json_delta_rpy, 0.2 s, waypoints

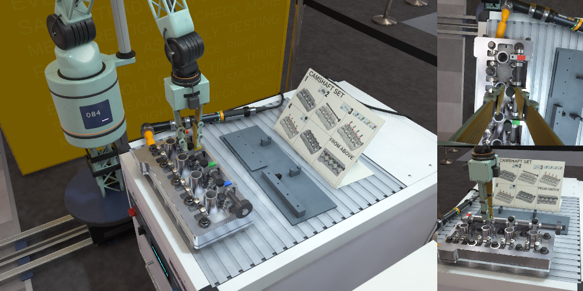R 650 199 198, 0 0 -100, 7 100 0, 32. Camera 1572 -217 995, -67 39 -63, 50 87 0

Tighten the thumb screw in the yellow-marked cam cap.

{"arm": {"position": {"x": 0.1, "y": -0.1, "z": 0.1}, "rotation": {"roll": 0.0, "pitch": 0.0, "yaw": -0.3}, "grip": 0.00}}
